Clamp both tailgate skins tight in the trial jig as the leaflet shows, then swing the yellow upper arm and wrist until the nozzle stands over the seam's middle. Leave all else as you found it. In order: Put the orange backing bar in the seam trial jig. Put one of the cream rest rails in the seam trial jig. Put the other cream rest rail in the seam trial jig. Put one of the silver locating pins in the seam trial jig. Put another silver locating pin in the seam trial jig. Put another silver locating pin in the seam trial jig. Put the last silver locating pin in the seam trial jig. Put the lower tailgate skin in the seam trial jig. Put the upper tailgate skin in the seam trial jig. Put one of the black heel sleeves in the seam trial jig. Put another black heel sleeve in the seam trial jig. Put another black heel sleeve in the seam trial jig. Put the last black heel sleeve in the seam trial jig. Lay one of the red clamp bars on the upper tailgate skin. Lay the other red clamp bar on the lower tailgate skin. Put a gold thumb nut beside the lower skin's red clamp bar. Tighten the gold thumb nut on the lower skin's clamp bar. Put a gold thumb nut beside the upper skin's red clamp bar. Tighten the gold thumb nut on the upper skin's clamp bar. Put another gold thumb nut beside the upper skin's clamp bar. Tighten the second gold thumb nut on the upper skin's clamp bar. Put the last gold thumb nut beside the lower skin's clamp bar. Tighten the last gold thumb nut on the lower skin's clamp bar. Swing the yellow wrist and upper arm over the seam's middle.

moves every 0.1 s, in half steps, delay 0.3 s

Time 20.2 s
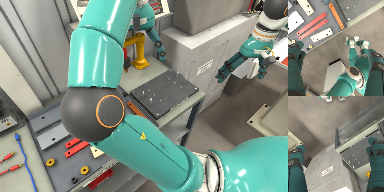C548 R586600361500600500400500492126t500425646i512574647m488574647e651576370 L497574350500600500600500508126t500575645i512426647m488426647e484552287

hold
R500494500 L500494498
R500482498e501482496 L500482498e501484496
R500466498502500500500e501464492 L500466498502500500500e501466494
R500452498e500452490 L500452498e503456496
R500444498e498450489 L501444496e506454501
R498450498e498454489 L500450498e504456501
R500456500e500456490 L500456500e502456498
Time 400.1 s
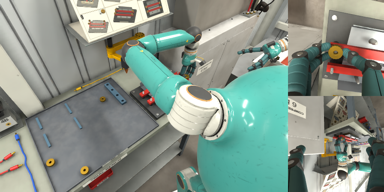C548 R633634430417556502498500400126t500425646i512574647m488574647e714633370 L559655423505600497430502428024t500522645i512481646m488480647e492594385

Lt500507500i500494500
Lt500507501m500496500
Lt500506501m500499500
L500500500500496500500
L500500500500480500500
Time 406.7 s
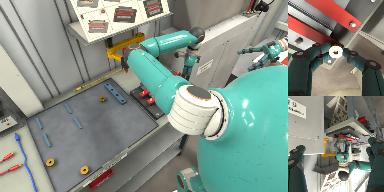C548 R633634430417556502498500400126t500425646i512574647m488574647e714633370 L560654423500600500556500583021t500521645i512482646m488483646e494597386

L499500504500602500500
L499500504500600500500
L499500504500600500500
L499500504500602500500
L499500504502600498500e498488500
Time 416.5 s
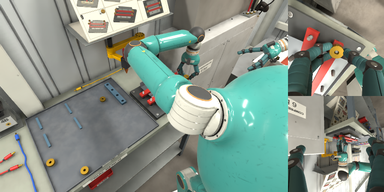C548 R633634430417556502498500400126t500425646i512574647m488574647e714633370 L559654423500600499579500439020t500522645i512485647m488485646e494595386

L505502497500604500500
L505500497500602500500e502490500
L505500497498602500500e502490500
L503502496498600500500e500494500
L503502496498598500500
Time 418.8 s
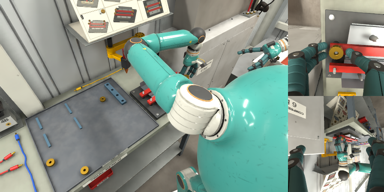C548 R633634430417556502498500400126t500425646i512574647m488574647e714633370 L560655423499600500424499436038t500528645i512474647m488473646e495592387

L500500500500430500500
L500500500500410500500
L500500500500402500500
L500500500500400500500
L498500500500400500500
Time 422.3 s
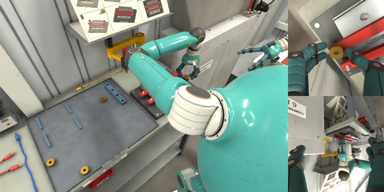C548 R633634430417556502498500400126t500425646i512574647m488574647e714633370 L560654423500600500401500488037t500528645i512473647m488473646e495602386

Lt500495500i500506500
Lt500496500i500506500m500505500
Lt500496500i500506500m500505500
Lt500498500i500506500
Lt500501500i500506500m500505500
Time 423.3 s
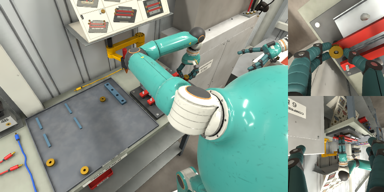C548 R633634430417556502498500400126t500425646i512574647m488574647e714633370 L559654423500600500401500490023t500522645i512483647m488482646e495602386

L500498500500590500500i500512496
L500498500500600500500
L500498500500602500500
L500500500500602500500
L500500500500600500500
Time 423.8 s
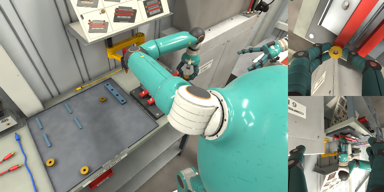C548 R633634430417556502498500400126t500425646i512574647m488574647e714633370 L559654423500600500416500554021t500521645i512483646m488482646e494600386

L500500500500600500500
L500498500500600500500
L502498500500600500500
L502500500500600500500
L502500498500600500500
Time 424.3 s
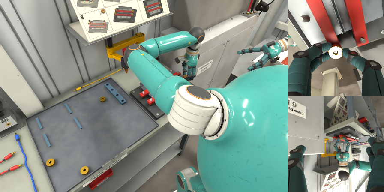C548 R633634430417556502498500400126t500425646i512574647m488574647e714633370 L559654423500600500495500600021t500521645i512483647m488482646e494598386

L502498498500602500500
L500500498500602500500
L500500498500602500500
L500500498500602500500
L500500500500600500500
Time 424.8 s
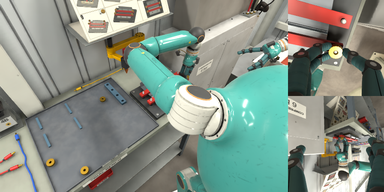C548 R633634431417556502498500400126t500425646i512574647m488574647e714633370 L559654423500600500578500562020t500521645i512483647m488482646e494596386

L498500500500600500500
L498500498500600500500
L498500498500600500500
L498500500500600500500
L496500499500600500500
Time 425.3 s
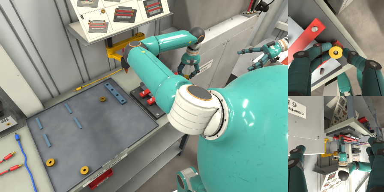C548 R633634430417556502498500400126t500425646i512574647m488574647e714633370 L559654423500600500596500472020t500521645i512483647m488482646e494595386

L496500501500600502500
L496500501500602502500
L498500502500602500500
L498500502500600500500
L498500502500600500500
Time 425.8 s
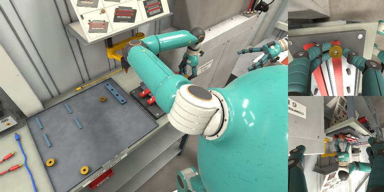C548 R633634430417556502498500400126t500425646i512574647m488574647e714633370 L559654423500600500533500406020t500521645i512483647m488482646e494594386

L498500502500602500500
L498500502500596500500
L498500502500578500500
L500500500500558500500
L500500500500530500500
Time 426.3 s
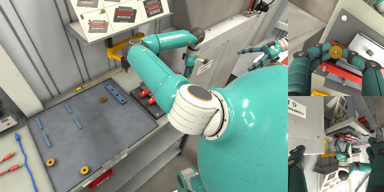C548 R633634430417556502498500400126t500425646i512574647m488574647e714633370 L559655423500600500444500417020t500521645i512483647m488482646e494593386

L500500502500510500500
hold
hold
Lt500488496i500509497m500508498
Lt500496499i500503499m500503499
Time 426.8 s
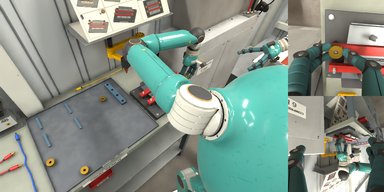C548 R633634430417556502498500400126t500425646i512574647m488574647e714633370 L559655423500600500424500435022t500521645i512483647m488482646e494593386

Lt500501500i500499500m500499500
Lt500502500i500498500m500498500
Lt500503500i500497500m500497500
Lt500504500i500496500m500496500
Lt500506500i500491500m500494500
Lt500503500i500493500
L500500498m500496500
hold
L500500500500496500500
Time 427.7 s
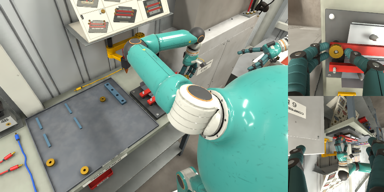C548 R633634430417556502498500400126t500425646i512574647m488574647e714633370 L559655423500600500424500435035t500528645i512475647m488476646e494593386

L500500500500480500500e500492500
L500500500500458500500
L500500502500430500500
L498502500500408500500
L500500500502402500500
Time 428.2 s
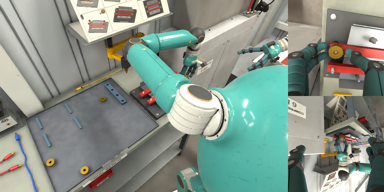C548 R633634430417556502498500400126t500425646i512574647m488574647e714633370 L559654423500600500435500424037t500528645i512473647m488474646e494592386

L500500500500402500500
L500500500500400500500
L500500500500400500500
L500500500500398500500
L500500500500400500500
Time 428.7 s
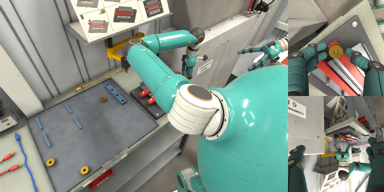C548 R633634430417556502498500400126t500425646i512574647m488574647e714633370 L559655423500600500519500402037t500528645i512473647m488474646e494593386

L500500500500400500500
L500500500500400500500
L502498500500400500500
L502498500500400500500
L500500500500398502500
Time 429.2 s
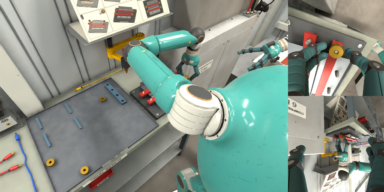C548 R633634430417556502498500400126t500425646i512574647m488574647e714633370 L559655423500600500591500460037t500528645i512473647m488474646e494595386

L500502500500398500500
L500502500500400500500e498500500
L498500500500400500500
L500500500500400500500
L500500500500400500500
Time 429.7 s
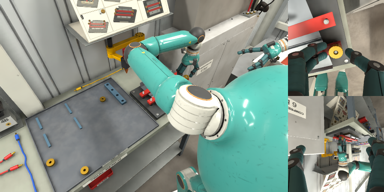C548 R633634430417556502498500400126t500425646i512574647m488574647e714633370 L559655423500600500586500550037t500528645i512473647m488474646e494596386

L500500500500400500500
L500500500500398500500
L498500500500398500500
L498498500500398500500
L500498500500400500500
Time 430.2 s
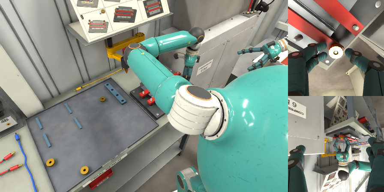C548 R633634430417556502498500400126t500425646i512574647m488574647e714633370 L559655423500600500500500600037t500528645i512473647m488474646e494598386

L500500500500400500500
L500502500500398500500
L500500500500400500500
L500500500500400500500
L500502500500402500500
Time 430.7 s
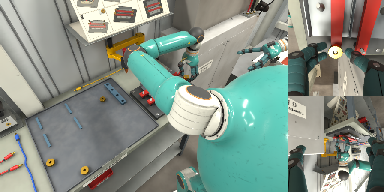C548 R633634430417556502498500400126t500425646i512574647m488574647e714633370 L559655423500600500424500565037t500528645i512473647m488474646e494600385

L500500500500422500500
L500498500500444500500e500498500
L500500500500470500500
hold
L500500500500498500500
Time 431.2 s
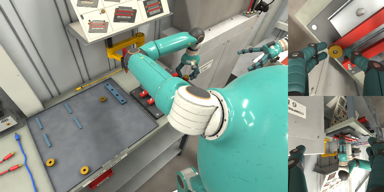C548 R633634430417556502498500400126t500425646i512574647m488574647e714633370 L559654423500600500400500493037t500528645i512473647m488474646e494602385

hold
hold
L502500500t500496500i500505500m500503500
Lt500495500m500504500
L502500500t500495500i500506500
Lt500495500i500506500m500504500
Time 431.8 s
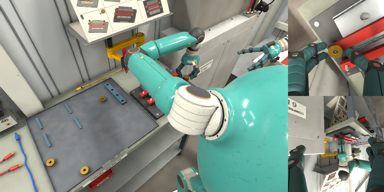C548 R633634430417556502498500400126t500425646i512574647m488574647e714633370 L559654423500600501401500488036t500527645i512474647m488474646e494602385

Lt500495500i500506500m500504500
Lt500501500i500506500m500504501
Lt500501500i500503500m500504501
Li500501499m500504500
L500500500500504500500m500506500
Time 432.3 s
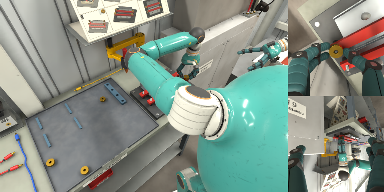C548 R633634430417556502498500400126t500425646i512574647m488574647e714633370 L559654423500600501401500488025t500522646i512481647m488480646e495602385

L498500500500522500500m500506500
L498500500500546500500t500495499i500505499m500503499
L498502500500574500500t500489496i500510497m500507496
L498502500500594500500t500483494i500514496m500511495
L498500500500602500500i500514495m500512495
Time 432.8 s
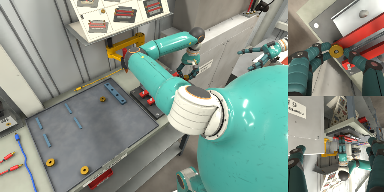C548 R633634430417556502498500400126t500425646i512574647m488574647e714633370 L560654423500600501401500513023t500523646i512482647m488484647e495601386

L498500500500606500500t500487495i500512496m500510496
L500500500500604500500t500486495i500514496m500511496
L500500502500604502500t500485494i500514495m500512495
L500500502500606500500
L500500502500606500500t500487495i500513495m500511496
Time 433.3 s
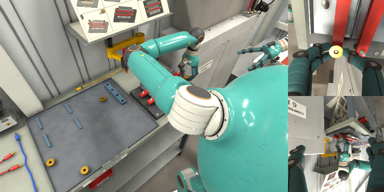C548 R633634430417556502498500400126t500425646i512574647m488574647e714633370 L560655423501600500446501584021t500521645i512483647m488484646e494599386

L498500502502604500500t500485495i500515495m500512496
L498500502502604500500
L500500502500606500500
L500502502500606500500i500514495
L500500502500606500500
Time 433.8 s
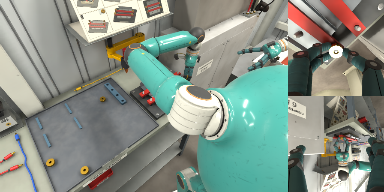C548 R633634430417556502498500400126t500425646i512574647m488574647e714633370 L560655422500600500541500591021t500521645i512483647m488484646e494597386

L500500502500606498500
L502500502500606498500
L502500502500602500500
L502500502500582500500
L502500502500560498500
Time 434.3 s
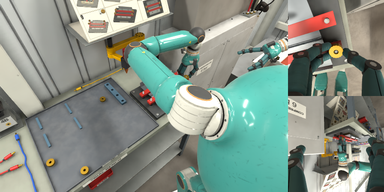C548 R633634430417556502498500400126t500425646i512574647m488574647e714633370 L559655422500600499599500515021t500521645i512483647m488484647e494596386

L502500502502532498500
L504500501502512500500
L504500501500502500500
hold
L504500503500502498500
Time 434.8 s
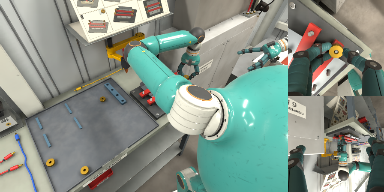C548 R633634430417556502498500400126t500425646i512574647m488574647e714633370 L559655422499600500595501468021t500521645i512483647m488484647e494595386

L502500502500516500500
L502500502500534500500
L502500502500556500500
L502500502500572498500
L502500500500578498500
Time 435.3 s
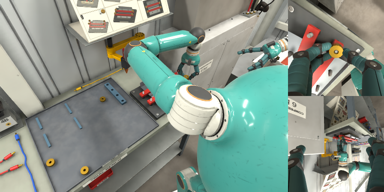C548 R633634430417556502498500400126t500425646i512574647m488574647e714633370 L559655422499600499590500456021t500521645i512483647m488484647e495595386

L504500501500580500500
L504500501500580500500
L502500500500582500500
L502500500500582498500
L506500501500582498500
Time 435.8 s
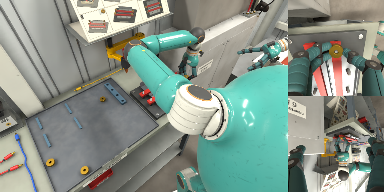C548 R633634430417556502498500400126t500425646i512574647m488574647e714633370 L559655423499600500540500408020t500521645i512483647m488484646e494594386

L506500501500582500500i500515494m500508496
L506500499500582500500
L511500498500582498500i500517494m500504498
L511500498500580498500
L511498494498566498500t500484494i500520493m500501500
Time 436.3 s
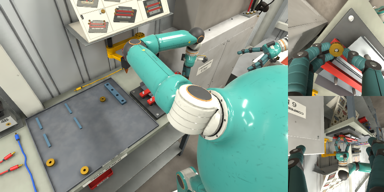C548 R633634431417556502498500400126t500425646i512574647m488574647e714633370 L558655424499600501459500409018t500521645i512481647m488490644e494593386

L512498492498548500500
L512498492498526500500
Lt500485494i500522492m500499501
L512498490500504498500
hold
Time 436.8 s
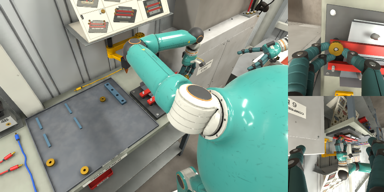C548 R633634431417556502498500400126t500425646i512574647m488574647e714633370 L558655424499600501425500434016t500520645i512480647m488493644e494593386

hold
Lt500489496i500517494
Lt500496499i500506498m500499500
Lt500501500i500499500
Lt500502500i500498500m500497500
Lt500503500i500497500m500496500
Lt500504500i500496500m500494501
Lt500508500i500493499m500481502
L512498492t500505500i500496499m500477502
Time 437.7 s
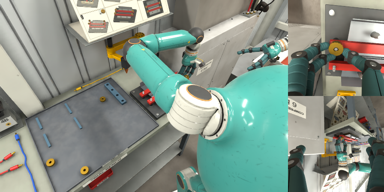C548 R633634431417556501498500400126t500425646i512574647m488574647e714633370 L558655424499600501424501435019t500522645i512478648m488492644e494593386

Lm500476502
Lm500489501
Lm500500501
Lm500505500
hold
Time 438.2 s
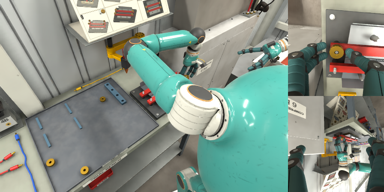C548 R633634430417556502498500400126t500425646i512574647m488574647e714633370 L560655423500600501424501435041t500528645i512473647m488468646e494593386

hold
hold
L500500500500478500500e502494502
L498500500498454500500e502494502
L498500500498430500500
